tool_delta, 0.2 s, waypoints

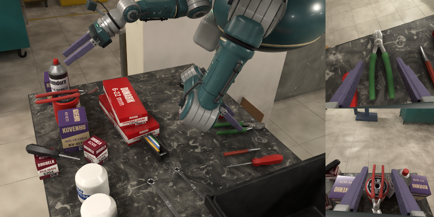R -273 428 872, -79 55 -26, -31 0 95, 48. L 250 630 840, 66 74 9, 15 -1 -99, 67. Camera 669, 1 57 82, 100 -2 0

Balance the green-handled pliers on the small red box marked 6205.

R500500500 L496500519500500500500
